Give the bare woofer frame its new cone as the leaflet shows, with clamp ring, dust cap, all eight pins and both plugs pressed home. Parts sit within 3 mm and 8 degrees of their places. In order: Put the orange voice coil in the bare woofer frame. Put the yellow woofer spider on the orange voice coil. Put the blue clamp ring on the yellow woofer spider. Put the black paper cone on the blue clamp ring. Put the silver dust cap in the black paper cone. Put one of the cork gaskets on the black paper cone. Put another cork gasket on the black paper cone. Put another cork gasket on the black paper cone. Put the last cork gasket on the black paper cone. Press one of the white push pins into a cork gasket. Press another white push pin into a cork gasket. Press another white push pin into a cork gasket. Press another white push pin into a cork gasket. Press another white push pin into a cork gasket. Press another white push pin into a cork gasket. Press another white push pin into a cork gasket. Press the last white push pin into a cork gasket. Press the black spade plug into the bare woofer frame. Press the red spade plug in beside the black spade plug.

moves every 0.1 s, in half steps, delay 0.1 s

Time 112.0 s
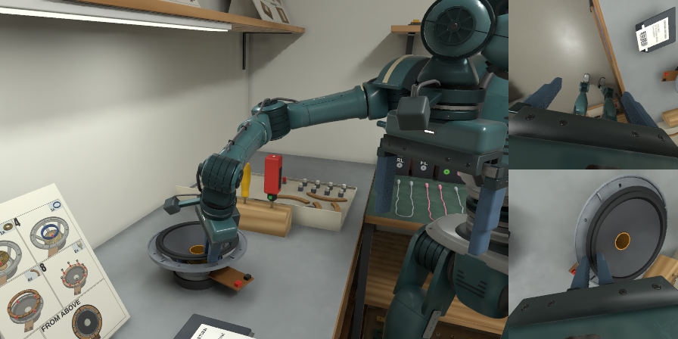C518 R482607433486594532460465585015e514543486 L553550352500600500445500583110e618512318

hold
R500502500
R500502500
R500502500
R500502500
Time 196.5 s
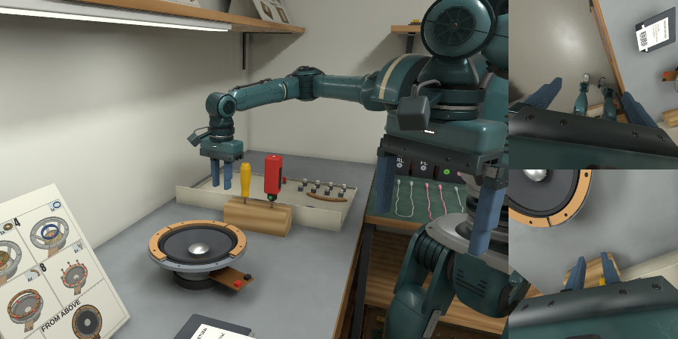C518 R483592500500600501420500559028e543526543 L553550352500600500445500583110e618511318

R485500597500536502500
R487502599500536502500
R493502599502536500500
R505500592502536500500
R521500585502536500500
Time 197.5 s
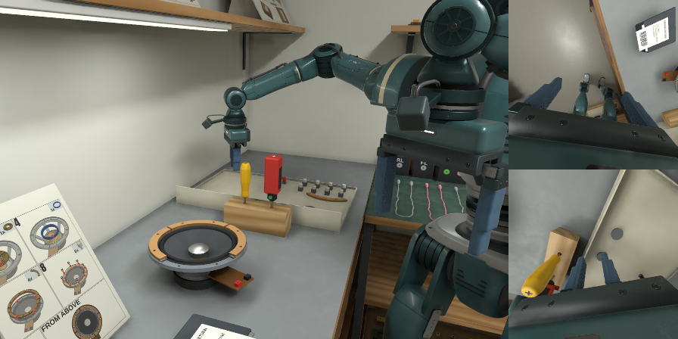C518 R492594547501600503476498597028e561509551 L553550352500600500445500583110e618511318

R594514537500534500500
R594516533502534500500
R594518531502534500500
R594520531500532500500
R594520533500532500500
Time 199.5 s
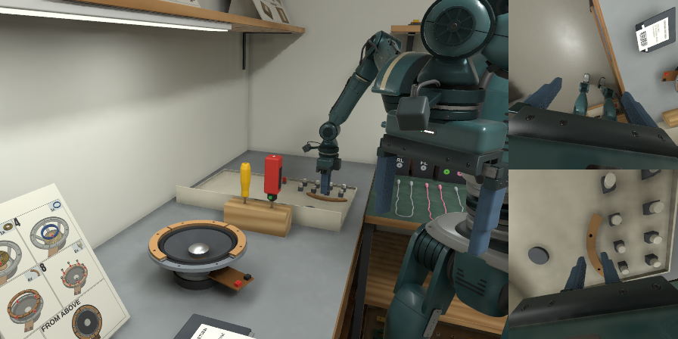C518 R568623574500600501543499591028e599502555 L553550352500600500445500583110e618511318

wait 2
R502502498
R502508496498498500500
R502510496
R502510496
R502510498
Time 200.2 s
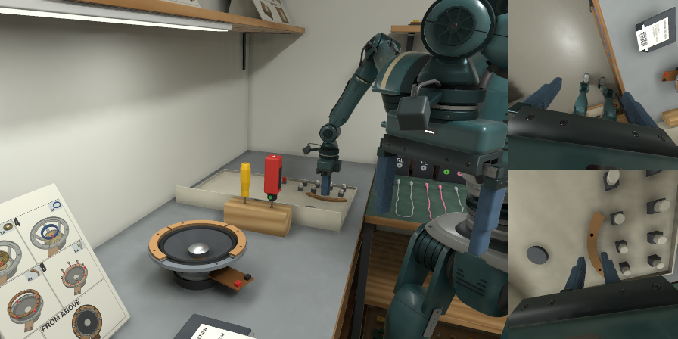C518 R568624573500600500542500591028e599503555 L553550352500600500445500583110e618511318

R500512500
R498512500
R498510500
R500510500
R500512500
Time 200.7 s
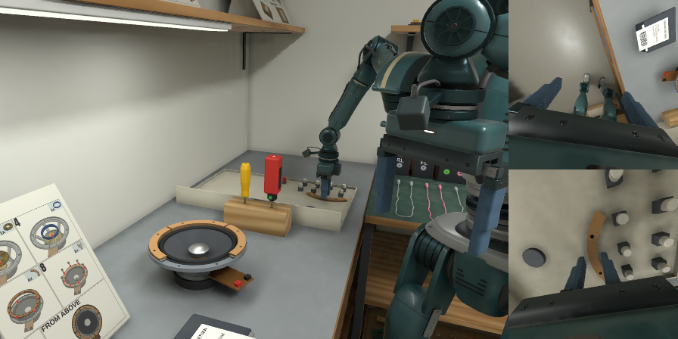C518 R568627573500600500542500591028e597505556 L553550352500600500445500583110e618511318

R500510500
R500506500
R500504500
hold
hold
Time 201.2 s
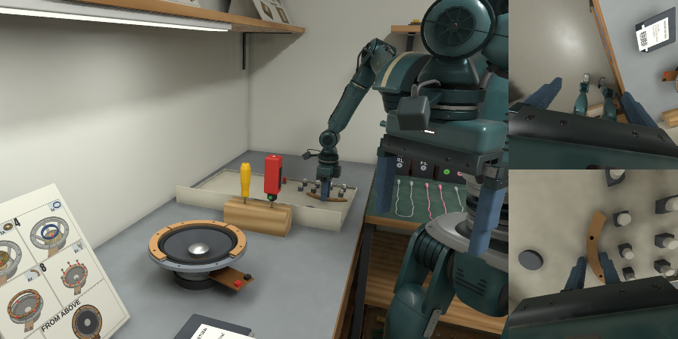C518 R568629573500600500542500591028e597507556 L553550352500600500445500583110e618511318

hold
hold
R500500500500500500494
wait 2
R500500500500500500494
hold
R500500500500500500494
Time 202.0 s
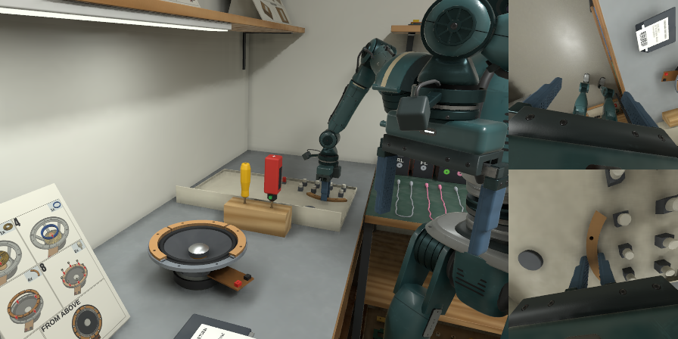C518 R568629573500600500542500591018e597507556 L553550352500600500445500583110e618511318

hold
hold
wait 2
R502488500
R502474500
R498456498498498498500
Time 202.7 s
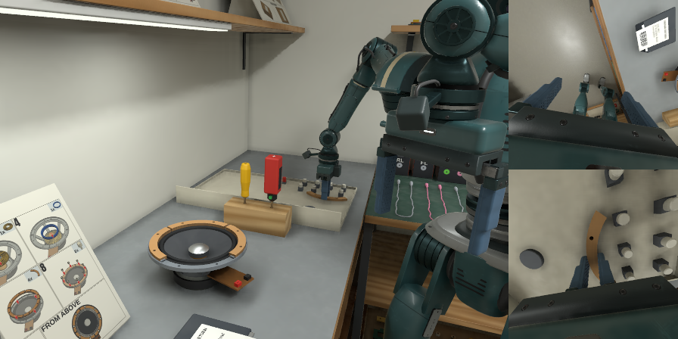C518 R568627573500600500542500591017e597506556 L553550352500600500445500583110e618511318

R488446499496496498500
R454454497492494500500
R420466496488492501500
R401478493488490499500
R397484490490490499500
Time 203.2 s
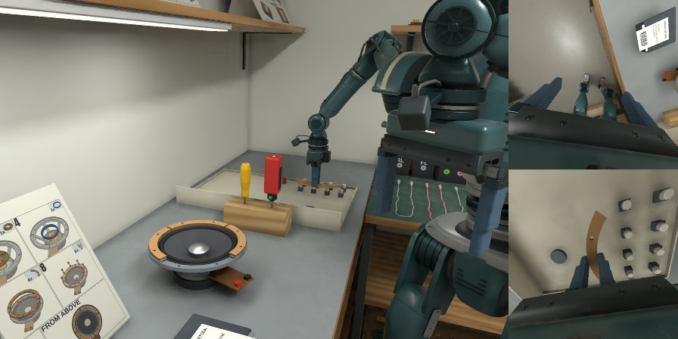C518 R556616572501600493537506593017e599502555 L553550352500600500445500583110e618511318

R399484488492490500500
R403484483492490500500
R405482477496490500500
R404480473500490502500
R404480471502490502500
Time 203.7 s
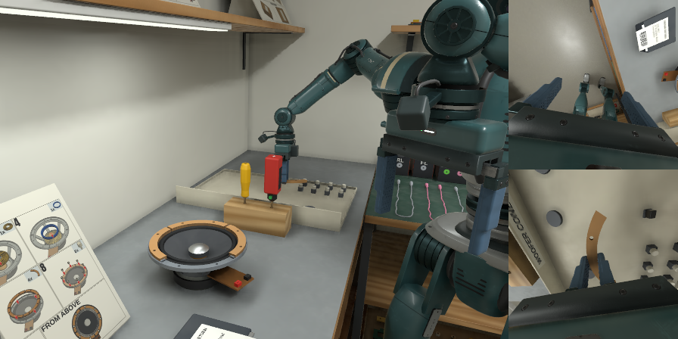C518 R529611567502599487528512595017e584508557 L553550352500600500445500583110e618511318

R404480469502490502500
R404480465502488502500
R406480463502488502500
R408482461502490502500
R408486459502490502500
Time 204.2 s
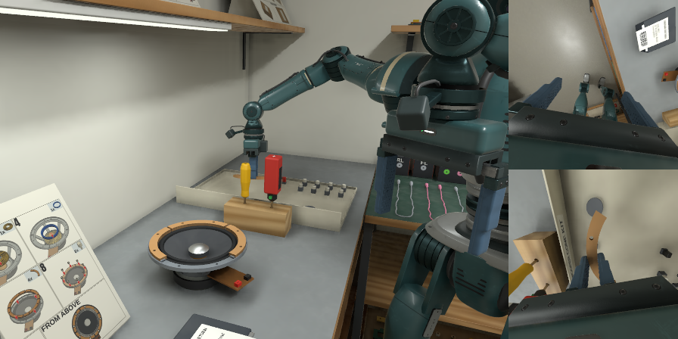C518 R502605558503599489517511598017e567513555 L553550352500600500445500583110e618511318

R409488453502490504500
R413488445502488504500
R420486436502488502500
R426486428502488502500
R438488421504488502500
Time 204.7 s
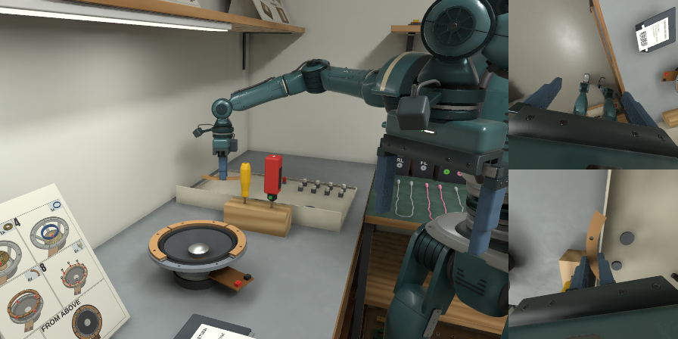C518 R479602543502600491506509599017e551522548 L553550352500600500445500583110e618511318

R451492413504486502500
R465496404504486502500
R476496397504486502500
R486498397504486504500
R490500396504486502500
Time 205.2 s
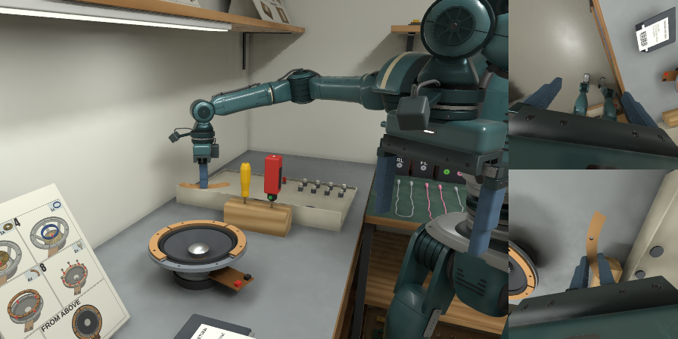C518 R468600517501600495493505600017e539529540 L553550352500600500445500583110e618511318

R492498398504492500500
R494498398502496500500
R498498398
R504498400
R506498399e470512458
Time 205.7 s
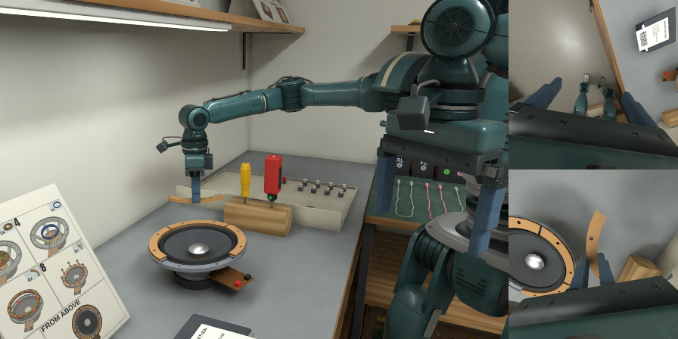C518 R467599489501600498487502599017e530534531 L553550352500600500445500583110e618511318

R508500395500500500500
R510502393
R514502395e469510446
R516502397
R516500397502500500500
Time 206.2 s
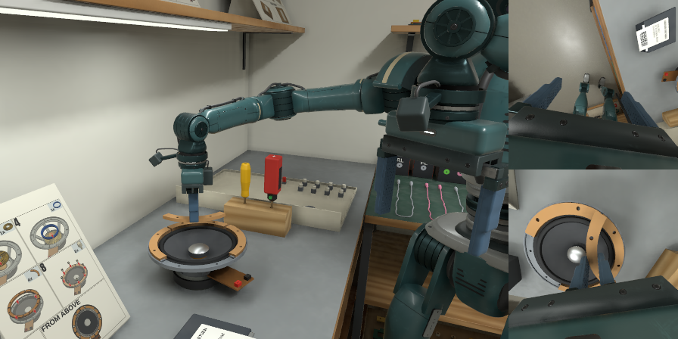C518 R470599460501600498488502599017e522537517 L553550352500600500445500583110e618511318

R516500399
R517500401
R517502409500498502500
R518506421
R515514445
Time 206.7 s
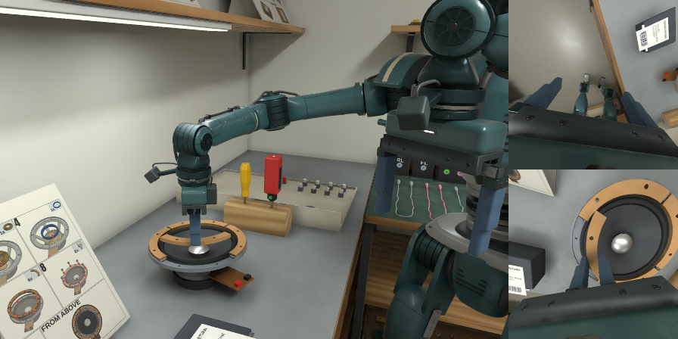C518 R475600433500600499487501599017e516541498 L553550352500600500445500583110e618511318

R508522469500500500500
R503520488
R502514496e498498494
hold
hold
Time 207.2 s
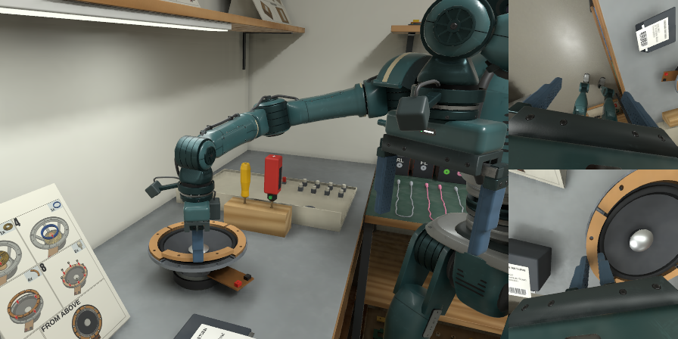C518 R476604427500600500487500599017e515543491 L553550352500600500445500583110e618511318

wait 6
R500502500
R500504502
R498506502
R498508500
R500508498
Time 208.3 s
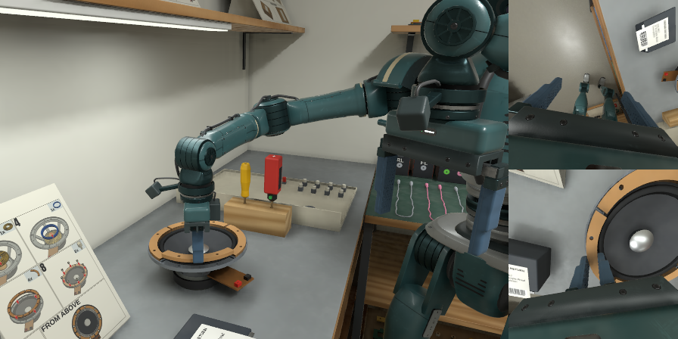C518 R476605427500600499487501599017e515543492 L553550352500600500445500583110e618511318

R500508498
R500506500
R500506500
R500504500
R500504500
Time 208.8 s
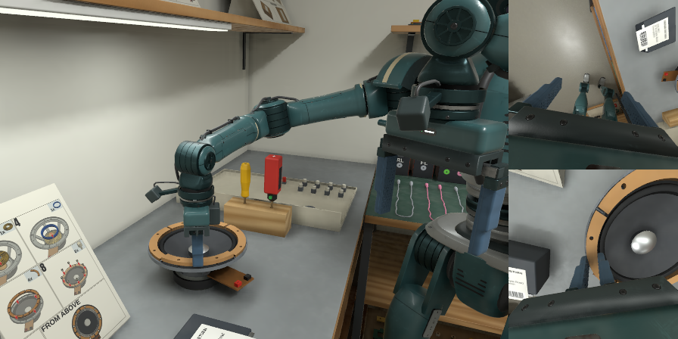C518 R476607427500600499487501599017e515543491 L553550352500600500445500583110e618511318

R500504500
R500504500
hold
R502502500
hold
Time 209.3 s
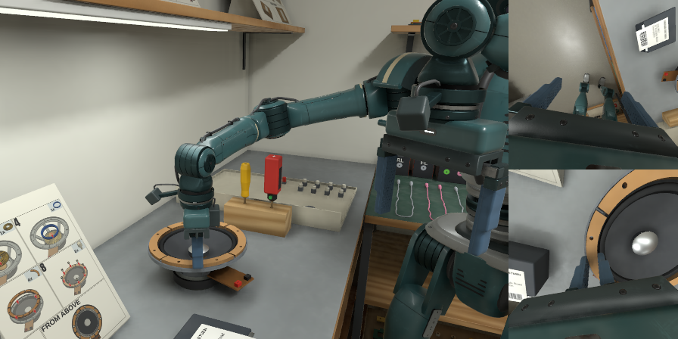C518 R476608427500600499487501599017e515544491 L553550352500600500445500583110e618511318

R500500500
hold
hold
R500498500500500500515
R500498500500500500511
R500498500
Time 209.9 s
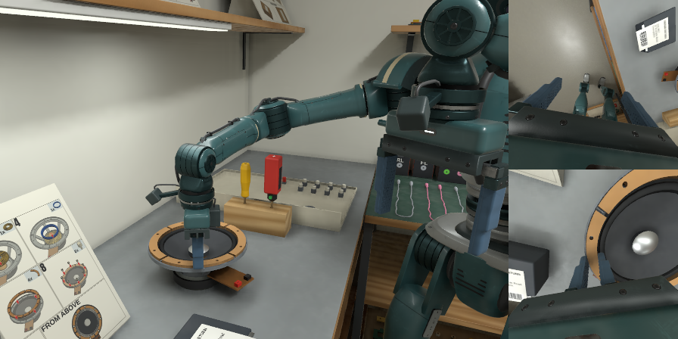C518 R476608427500600499487501599023e515544491 L553550352500600500445500583110e618511318

R500496500
hold
hold
hold
R498490500
R498476502
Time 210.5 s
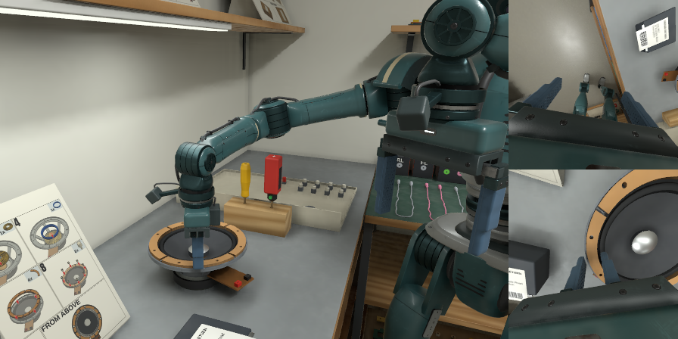C518 R476607427500600499487501599028e515544491 L553550352500600500445500583110e618511318

R501466510
R499464524
R497478554
R497492582
R495500596
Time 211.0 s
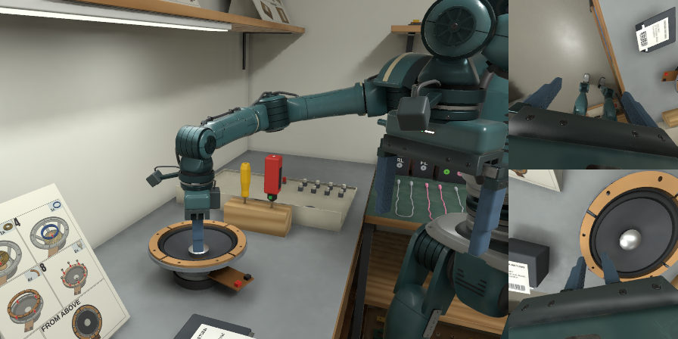C518 R476600433500600499487501599028e515541497 L553550352500600500445500583110e618511318

R495500598502500498500
R498500600
R500500602
R500500604e536476572
R502500604
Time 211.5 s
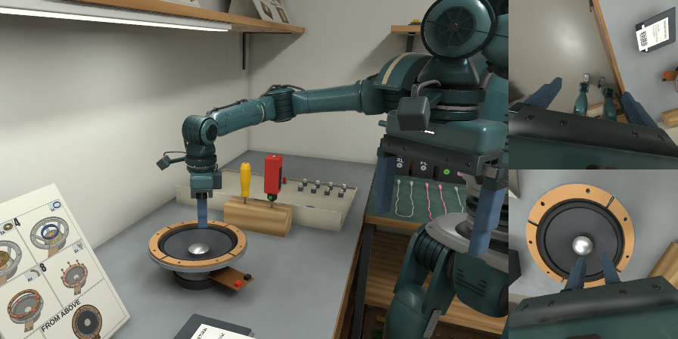C518 R475600460501600500487500599028e523538518 L553550352500600500445500583110e618511318

R502498602
R502498600
R502498600
R506498602
R512496602500504500500
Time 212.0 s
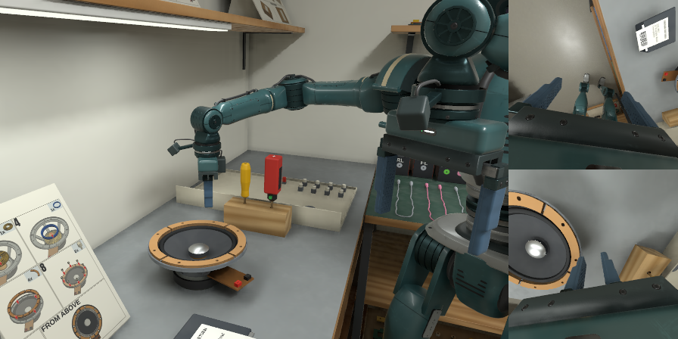C518 R475599489501600500487500599028e534532534 L553550352500600500445500583110e618511318

R516494601500508500500
R516492601500508500500
R516492601502510500500
R518492601502512500500
R523492599500512498500
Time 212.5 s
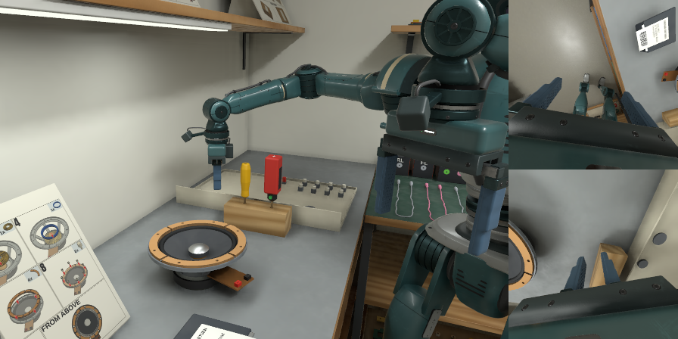C518 R479598517500600500493500600028e546525546 L553550352500600500445500583110e618511318

R531494596500512498500
R541496592502512500500
R551500587502510500500
R561502583500510500500
R566506576500510500500
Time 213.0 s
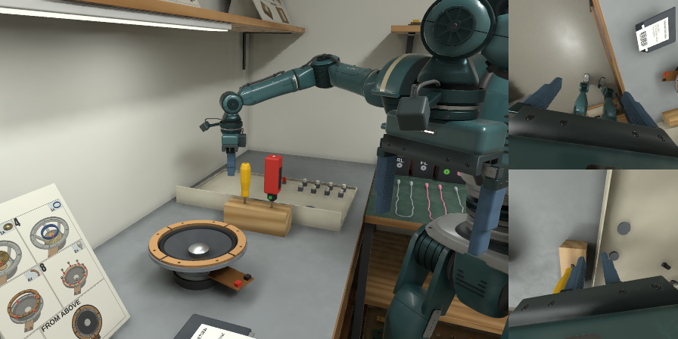C518 R489596543501600501504499600028e559517552 L553550352500600500445500583110e618511318

R572508574502510500500e559478517
R572512570502510498500
R570514568500508500500
R572516568500506500500
R574514566500504500500
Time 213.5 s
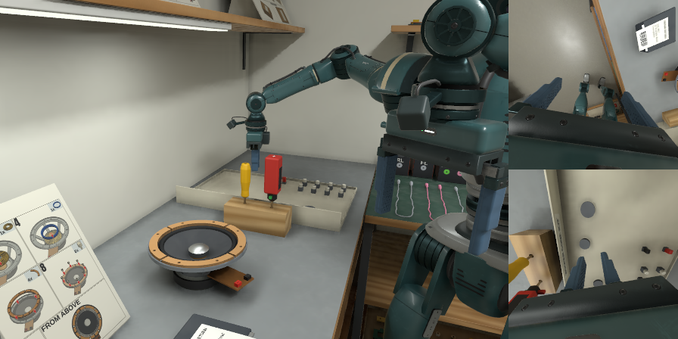C518 R508599564501600501513499599028e575511556 L553550352500600500445500583110e618511318

R576514564500504500500
R576514562
R576518562
R578524562
R577528560500502500500
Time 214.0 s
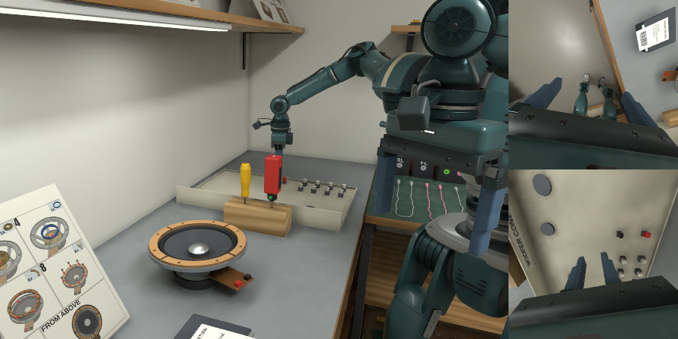C518 R529603581501600501516499599028e588509557 L553550352500600500445500583110e618511318

R575532558
R563540549500502500500
R548546537
R527548521
R508544508
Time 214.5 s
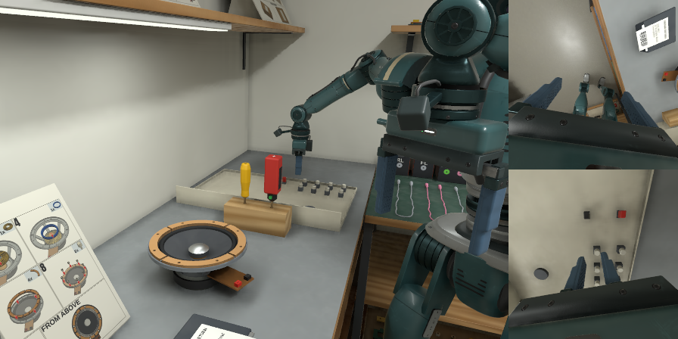C518 R547614595501600500517500598028e596516558 L553550352500600500445500583110e618511318

R500530502
R500516500
hold
hold
hold
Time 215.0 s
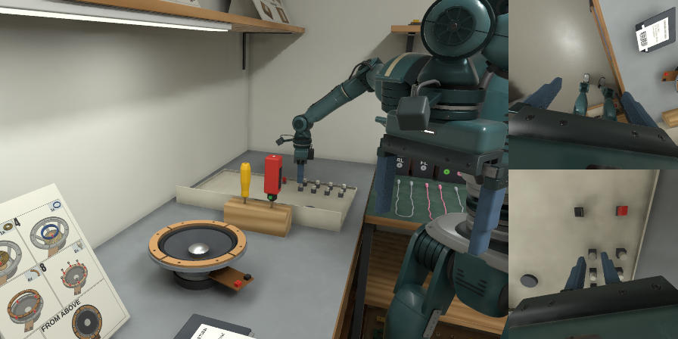C518 R548621596501600501517499598028e595521559 L553550352500600500445500583110e618511318

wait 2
R502502498500500502500
R506506496498502502500
R508508496498502502500
R506510498
R502510498
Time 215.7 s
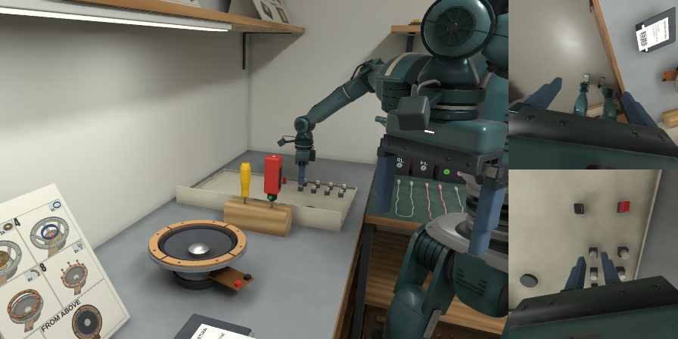C518 R550622596500600500518500598028e596521559 L553550352500600500445500583110e618511318

R500510500
R500510500
R500508500
R500504500
R500502500
